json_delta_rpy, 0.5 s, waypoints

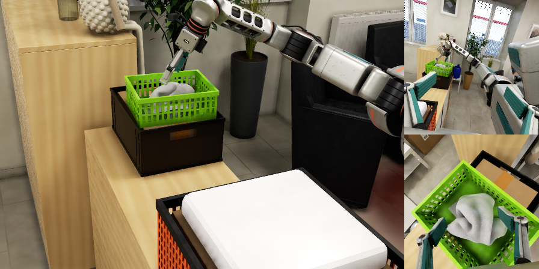R 627 -742 1092, 34 -28 -90, -64 -76 -1, 115. L 348 72 1329, -8 -99 -7, -100 8 0, 144. Camera 1159 653 1662, -38 -80 -47, -91 41 4

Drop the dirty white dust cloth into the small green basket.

{"right": {"position": {"x": -23.4, "y": 20.0, "z": 59.3}, "rotation": {"roll": 0.0, "pitch": 0.0, "yaw": -0.5}, "grip": 1.00}, "left": {"position": {"x": -0.3, "y": 0.0, "z": 0.0}}}
